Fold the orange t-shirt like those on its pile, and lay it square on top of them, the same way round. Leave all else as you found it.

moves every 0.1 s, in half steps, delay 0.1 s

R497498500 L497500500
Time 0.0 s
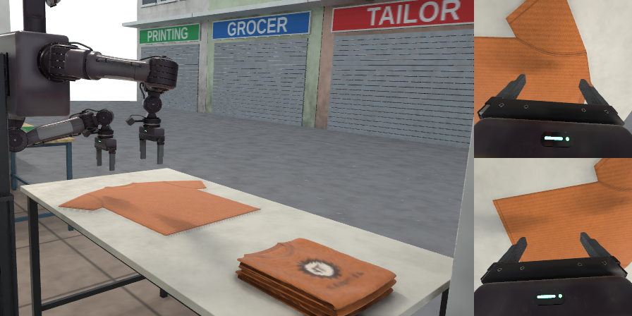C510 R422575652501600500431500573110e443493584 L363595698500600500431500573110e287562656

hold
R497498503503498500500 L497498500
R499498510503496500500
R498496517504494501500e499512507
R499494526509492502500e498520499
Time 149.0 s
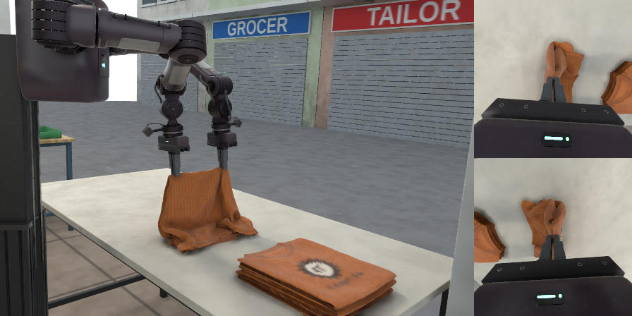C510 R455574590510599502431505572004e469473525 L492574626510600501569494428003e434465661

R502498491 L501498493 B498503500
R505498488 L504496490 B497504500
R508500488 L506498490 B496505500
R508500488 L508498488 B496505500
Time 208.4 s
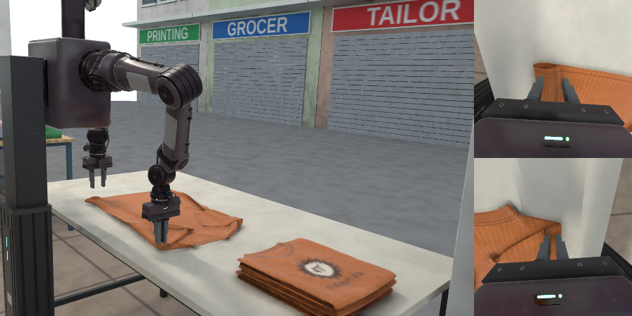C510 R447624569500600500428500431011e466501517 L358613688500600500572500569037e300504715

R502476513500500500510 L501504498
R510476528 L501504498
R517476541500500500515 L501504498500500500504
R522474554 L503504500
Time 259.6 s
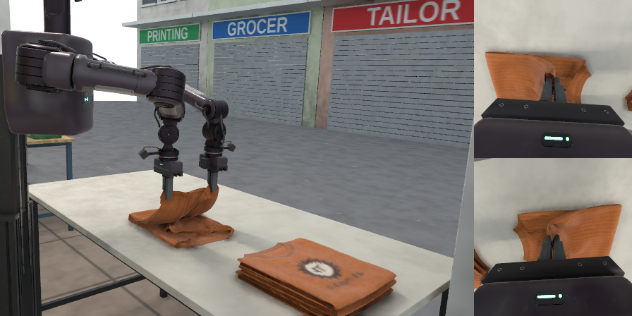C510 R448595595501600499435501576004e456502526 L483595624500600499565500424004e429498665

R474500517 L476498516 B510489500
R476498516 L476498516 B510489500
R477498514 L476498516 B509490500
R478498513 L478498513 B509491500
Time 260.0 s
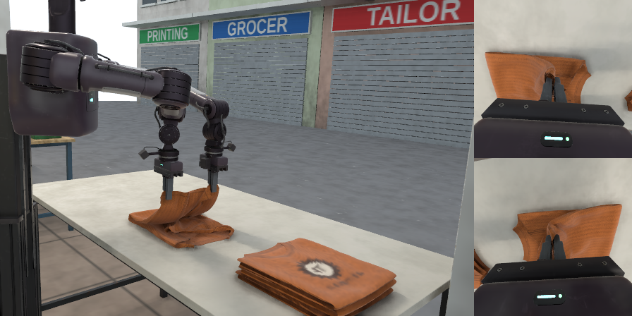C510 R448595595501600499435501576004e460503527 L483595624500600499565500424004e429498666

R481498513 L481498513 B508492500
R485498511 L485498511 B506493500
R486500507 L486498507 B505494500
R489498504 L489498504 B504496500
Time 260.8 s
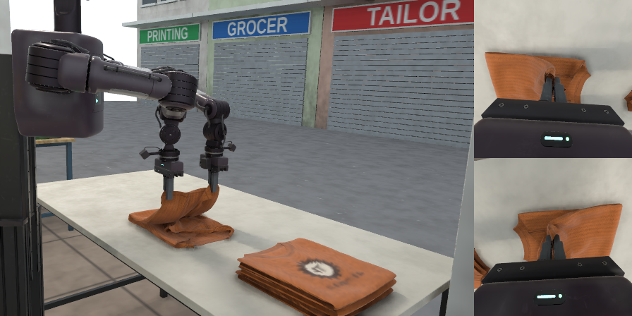C510 R448595595501600499435501576004e463504527 L483595624500600499565500424004e430498666

hold
hold
hold
R502506489503500503500 L504506490502500501500
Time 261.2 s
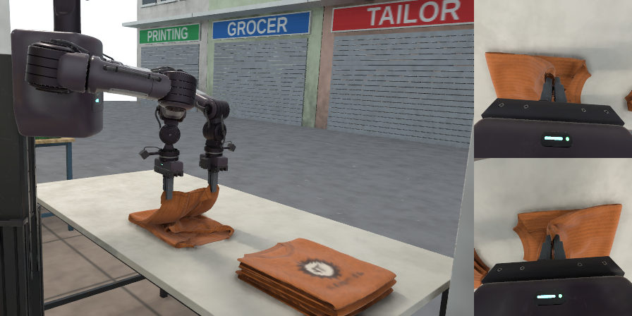C510 R448595595501600499435501576004e463504527 L483595624500600499565500424004e430498666

R506512481505500504500 L507512482505500504500
R510518477506500505500 L510516477506500505500
R512522474508500507500 L513518476506500505500
R512524474508500507500 L513522476508500507500
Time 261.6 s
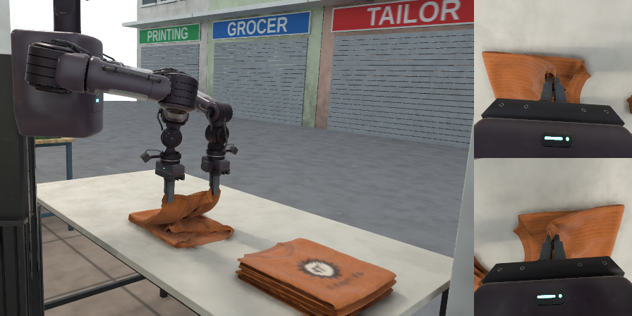C510 R450598592498600502435497576004e465506522 L485598621497600502565503424004e434499662

R512524474508500507500 L513524476509500508500
R512526474509500508500 L513528476509500508500
R511528475509500508500 L513530476509500505500e541510438
R510530477509500508500 L513532476509500505500e541506432
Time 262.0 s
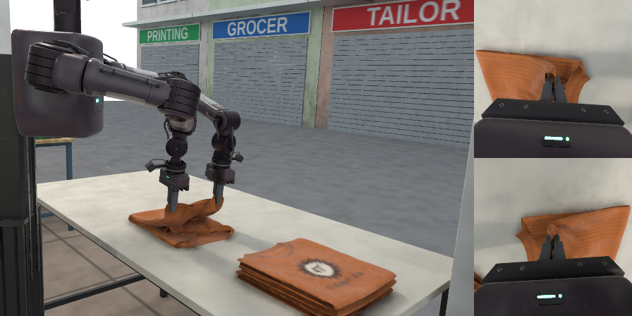C510 R453604586493599508435489576004e466509512 L488604616491599508565512425004e442503651

R510530479509500508500 L513528479508500507500
R510530479508500507500 L511530481508500507500
R511530481508500507500 L509532481508500507500
R510530482508500507500 L509530481506500505500
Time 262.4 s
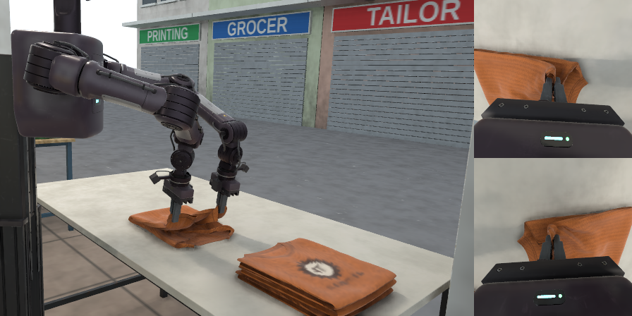C510 R455610582488598514436482575004e466514504 L491610612487598513564519425004e449505638

R507530482506500505500e497510482 L507528485506500505500
R505528485506500505500 L506526487506500505500
R506526490506500505500 L504524490506500505500
R504522493505500504500 L502522491506502502500
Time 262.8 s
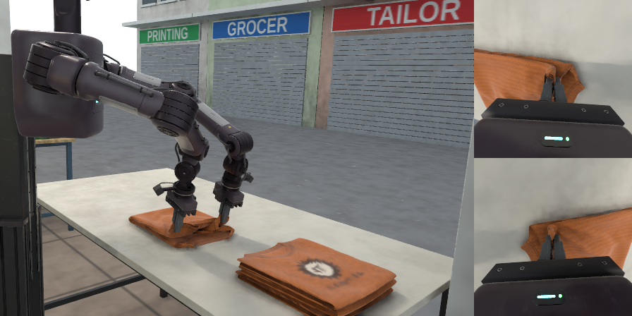C510 R458617578483597519437474573004e466517499 L493618609481597518563526427004e451512625

R502516494503500503500 L501518493504502501500
R500508497
R498502499 L496500499
hold
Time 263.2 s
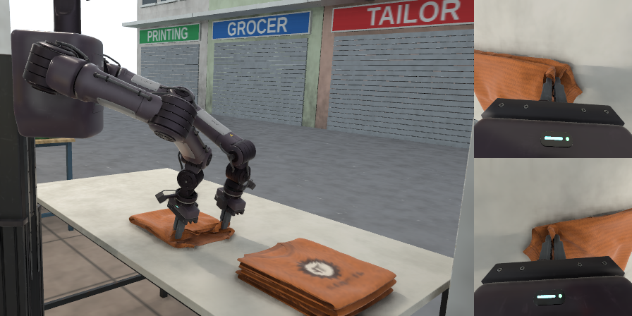C510 R459621577480596521438471573004e465519498 L494622607480596521562530427004e451516616

hold
hold
hold
R500498500
L496496502
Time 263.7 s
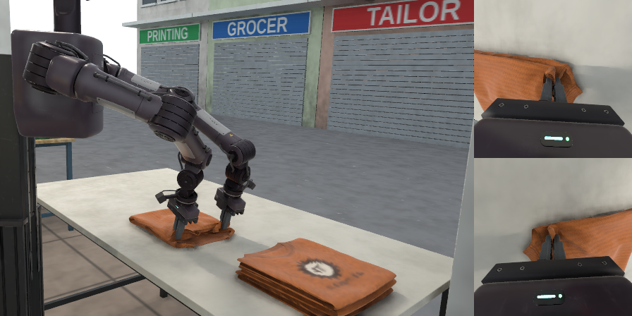C510 R459621577481596521438471573004e465519498 L494622607480596522562529427004e451516616

hold
L494498500
hold
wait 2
R497500500498500499514 L496498502498498499505
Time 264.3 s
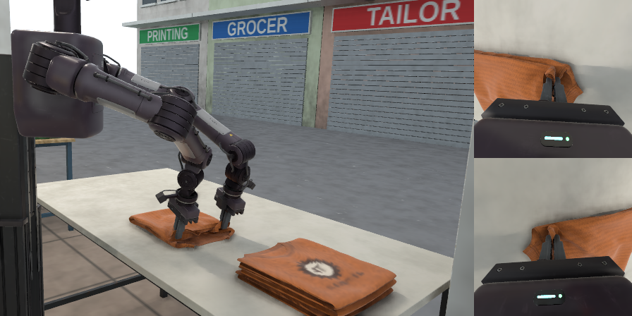C510 R459621577481596521438471573004e465519498 L494622607480596522562529427004e451516617

R497500500497500497500 L497500500495500496515
R501502496494500492500 L501502498492500493500
R502504491491500489520 L505502497489500491520
R505504485488500489500 L511500494489500488500
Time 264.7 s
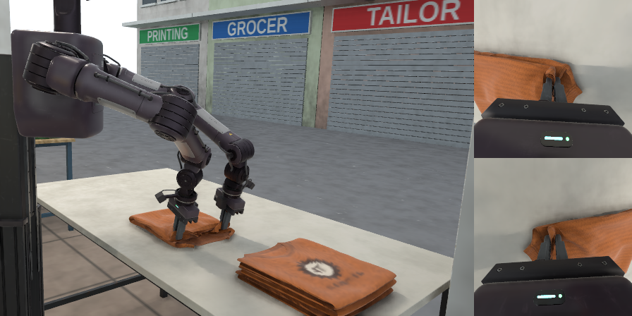C510 R459622577482596520437473573009e465519499 L494622607482596519562526426004e451515621

R509502481486500488503 L514498491488500487509
R510500477489500488500 L516498488488500489500
R510498474491500489500 L520498486489500491500
R512498474492500493500 L520498483494500492500
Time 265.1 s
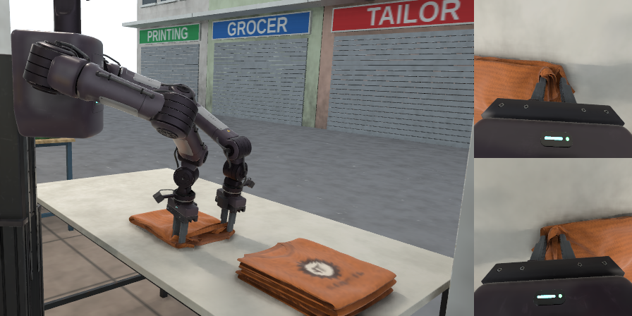C510 R461622573492599510436487575027e465517502 L498623605491599509564513425027e450514628

R513498476495500496503 L519498485497500495500
R514498478 L517498483
R514496478498500499505e504488490 L517496483498500499508
R513490482 L513490485
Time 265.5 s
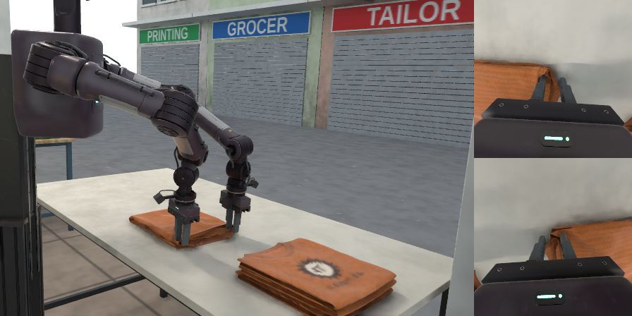C510 R464622569495600506435492576030e466516500 L503623602495600506565508424027e450514625

R509482489500500500507 L508482488500500500515
R503476497502500501500 L501474496502500501500
R495472503503500503506 L493470502503500503516
R487474512505500504500 L482474511505500504500
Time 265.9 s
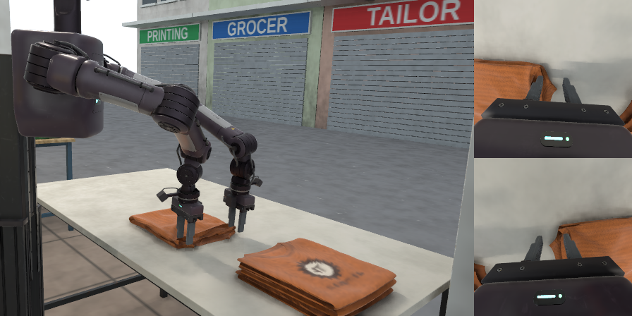C510 R466620566495600506435492576042e466513497 L506621599494600506565508424040e451513622

R480480520505500504505 L476478519505500504504
R479490521503500503500 L473488519503500503500
R477498520503500503500 L474496520503500503500
R484504515503500503500 L481504513
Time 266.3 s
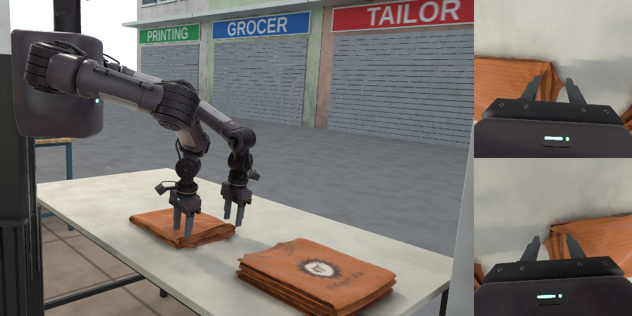C510 R464615569493599509436488576053e467512497 L503616602492599509564512424053e451510627

R491506508 L489506506502500501500
R496504502 L493504505
hold
hold
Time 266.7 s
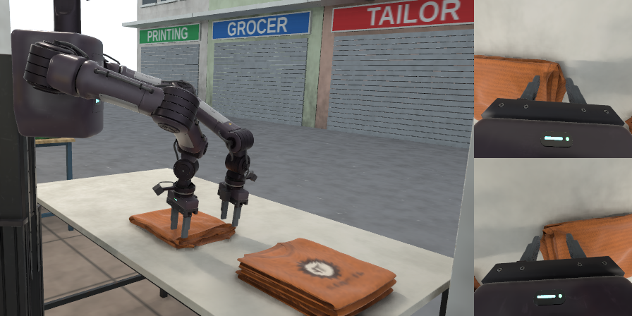C510 R461616572491599511436486575053e466514498 L500617605491599510564514425053e450510629

hold
R497502500 L497500500500500500505
R499504502498500499500 L497504500
R502508501 L497508500498500499500
R502512501498500499505 L497512500498500499507
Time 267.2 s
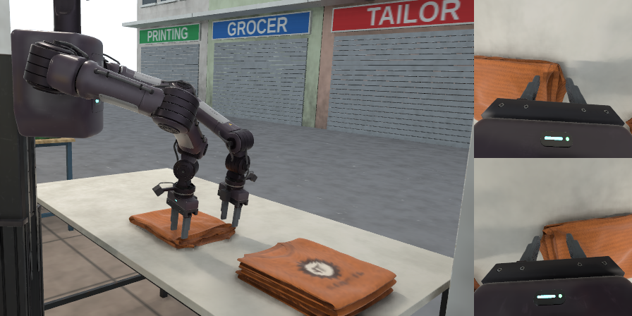C510 R461617572491599510436487575053e466514499 L500617605490599510564514425054e450511629

R499516502 L497516503498500499500
R499518502 L497518503
R500518500498500499500e498504514 L499518502
R500516500498500499497 L498516499
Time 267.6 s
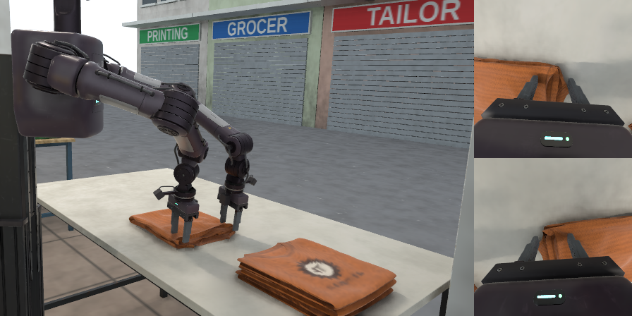C510 R462620572492599509436488575058e466516501 L500621606491599509564512425061e450513628

R499508502
L496500499498500499505
R498500499501500498507
hold
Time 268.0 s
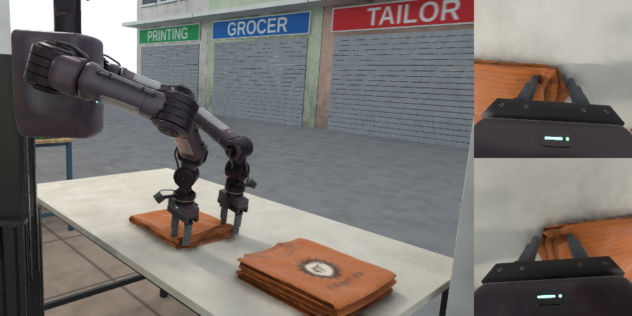C510 R462623573492599509435488576058e465517503 L500623605491599508564512424061e450514627

R498498499
hold
L497498500501500498497
hold
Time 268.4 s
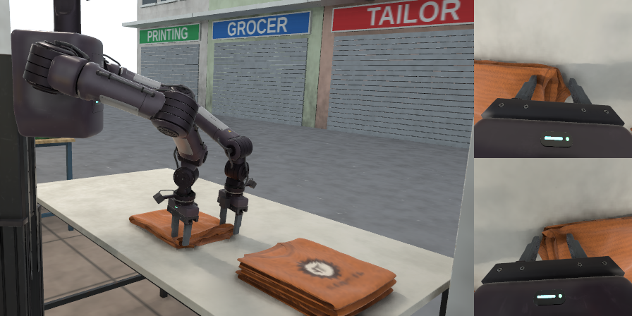C510 R462623573493599509435488575055e465517502 L500623606492599508564512424066e450514628

hold
hold
R498502499 L497500500
R498504499 L497504500
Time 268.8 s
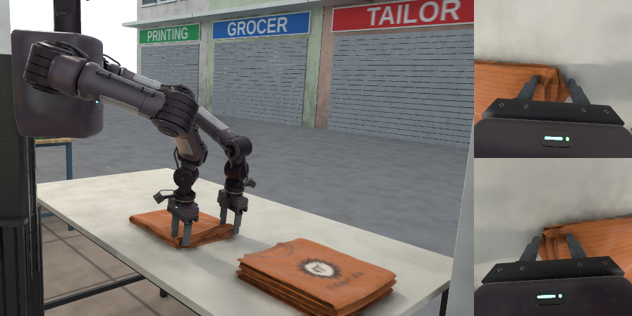C510 R462623573493599509435488575055e465517502 L500623606492599509564512424063e450514628

R498506499 L496506499
R498506499 L497504497
R498504499 L497504497
R498504499 L496504499
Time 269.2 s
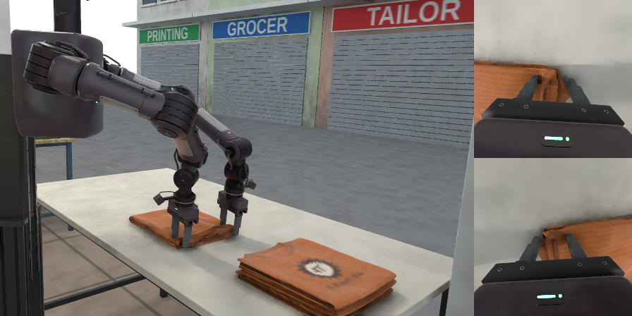C510 R462624573493599509435488575055e465517503 L500625606492599509564512424063e450515627

R498506499 L496504502
R497506500 L497506500
R496504499 L497506500
R497504497 L497504500
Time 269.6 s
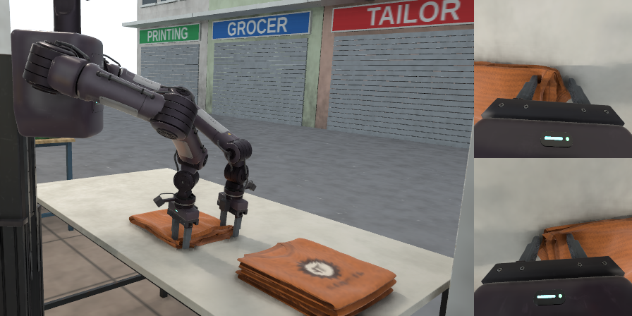C510 R462625573493599509435488575055e465518503 L500626606492599509564512424063e449516626

R498506499 L497504500
R498506499
hold
R500504497500500500497 L496504499
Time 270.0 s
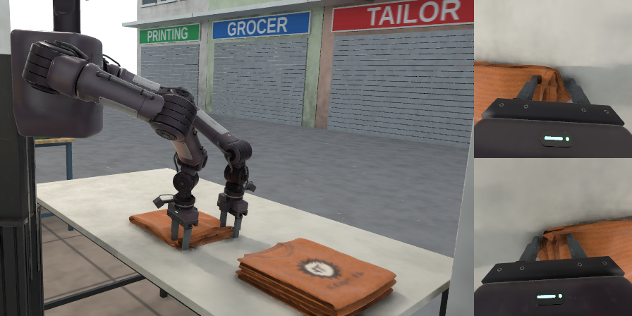C510 R462626573493599509435488575055e465519503 L500627606492599509565512425063e449516626

R500504497500500500509
R498504499498500499504 L496504499499500502495
L496504502
R497504500498500499492 L495506503500500500490
